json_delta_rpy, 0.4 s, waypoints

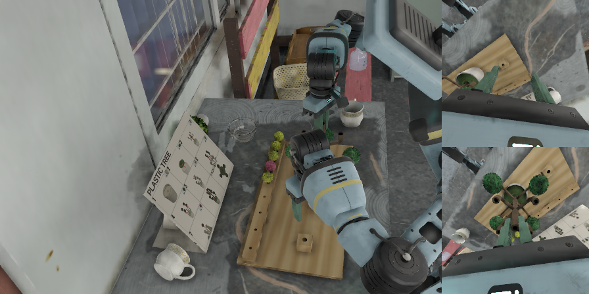R 421 13 342, 0 0 -100, 52 86 0, 15. L 419 300 301, 1 0 -100, 71 71 1, 68. Base. Camera 315 1057 1164, 30 -71 -63, -95 -27 -14

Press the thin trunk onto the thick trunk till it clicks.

{"right": {"position": {"x": 0.9, "y": -0.3, "z": -0.5}, "grip": 0.49}, "left": {"position": {"x": 0.1, "y": 0.2, "z": 0.2}}}
